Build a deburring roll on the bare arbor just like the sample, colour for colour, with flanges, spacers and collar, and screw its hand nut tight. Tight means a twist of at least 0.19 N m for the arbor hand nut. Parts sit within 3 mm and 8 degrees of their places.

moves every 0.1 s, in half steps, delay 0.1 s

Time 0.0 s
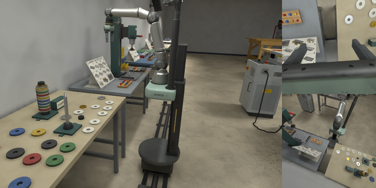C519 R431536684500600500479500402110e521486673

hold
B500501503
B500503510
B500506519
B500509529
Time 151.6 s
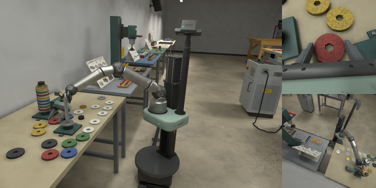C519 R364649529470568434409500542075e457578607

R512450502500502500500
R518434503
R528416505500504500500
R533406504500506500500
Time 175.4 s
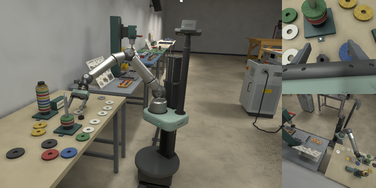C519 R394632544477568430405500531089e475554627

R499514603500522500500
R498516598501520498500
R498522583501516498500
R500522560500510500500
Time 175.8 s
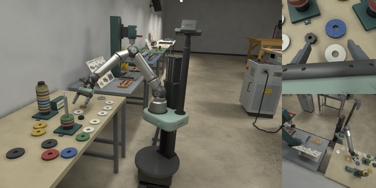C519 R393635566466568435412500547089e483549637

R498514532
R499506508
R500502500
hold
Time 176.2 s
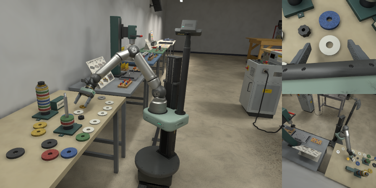C519 R393638572464568436413500549089e484549641

hold
hold
R491514484
R484530470500502500500
R485540473
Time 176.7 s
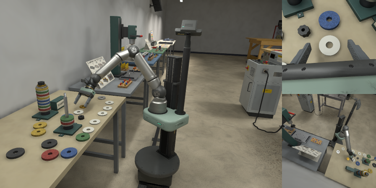C519 R392639571464568436413500549089e482550641

R491542484
R496536494
R499524497
hold
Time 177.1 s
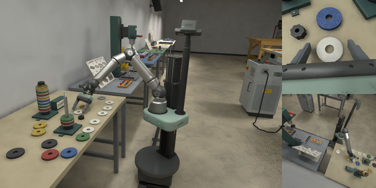C519 R390648567464568437413500550089e476556641

hold
hold
R500500500500500500460
R500500500500500500460
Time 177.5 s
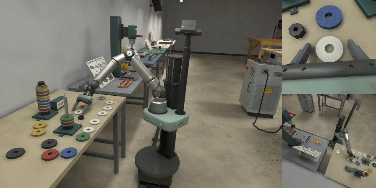C519 R390649567463568437413500550089e475556641

R500500500500500500460
R500500500500500500490
R500494500500500500490
R501482498500500500490
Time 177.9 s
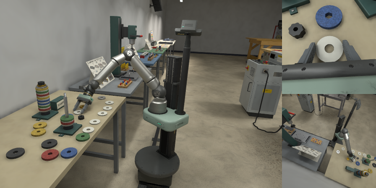C519 R390649567463568437413500550065e475556641

R500462489
R500444478500498500500
R502430467500496500500e528472466
R503418458500494500500e529472464
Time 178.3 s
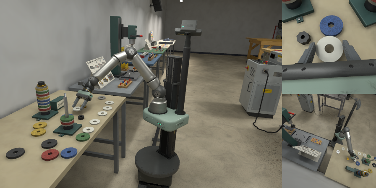C519 R390639563464568436413500549065e479552637

R504412452500492500500e529476460
R502412445500490500500e524482460
R503414441500490500500e516488463
R502416439500490500500e509492467
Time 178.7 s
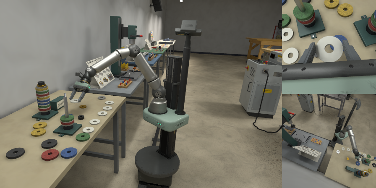C519 R391620552468568434410500543065e485547629

R504418435500488500500
R503422432500488500500
R503424431500490500500
R502428428499490502500
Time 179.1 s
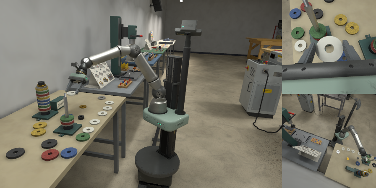C519 R392602537474569432406500535065e486546621

R505432420499490502500
R505438416500492500500
R505452416498492499500
R503474422498494499500
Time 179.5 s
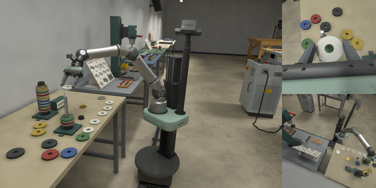C519 R393587520479569430404500529065e482550611

R502498439499496502500
R502518462499498502500
R501518486
R500510496
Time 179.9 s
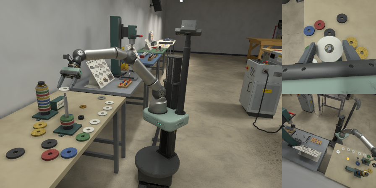C519 R394588508481568430403500526065e478555602

R500502500
hold
hold
R499506497
R497514492
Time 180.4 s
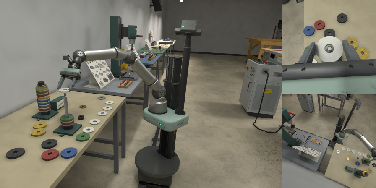C519 R394589508481568429403500526065e478555602

R498516493
R499516497
R499522502
R499532502
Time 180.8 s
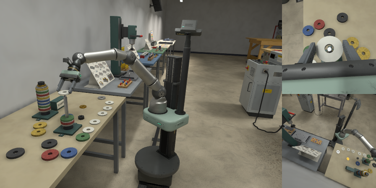C519 R393592507481568429403500526065e478556602

R500538500
R503548499
R500564500e487510512
R500578500e480514512
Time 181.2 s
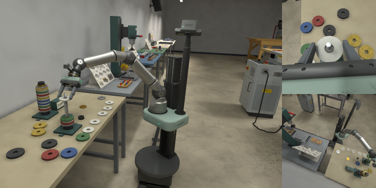C519 R393602507481568429403500526065e477556603

R499588502
R500588500
R500574500
R500556500
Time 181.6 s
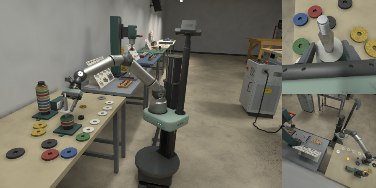C519 R393621507481568429403500526065e472560605

R500538500
R500524500
hold
R499502502
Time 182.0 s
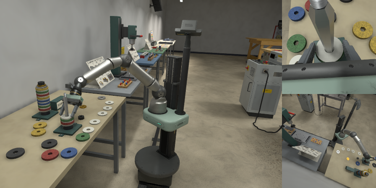C519 R393629507481568429403500526065e470562605

hold
hold
R500500500500500500527
hold
hold
